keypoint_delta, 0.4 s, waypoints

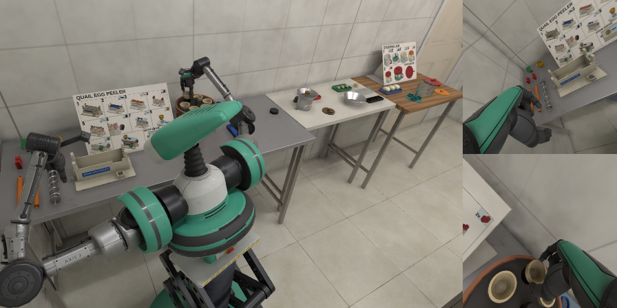R -173 736 1392, 0 100 0, -66 0 75, 29, tips 15 16 124, 15 76 126, 7 45 63, -10 43 56, -22 42 51. L -493 684 682, 0 100 0, 61 0 -79, 30, tips 15 -16 124, 15 -77 126, 7 -44 74, -10 -40 66, -21 -39 59. Base. Camera 920, 5 63 77, 100 -9 0

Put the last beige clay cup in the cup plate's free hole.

R499521499492500509512501487t501515498i502484497m500500500r500500500l500500500 L500500500503500496497500503t500500500i500500500m500500500r500501500l499500500 B500500500
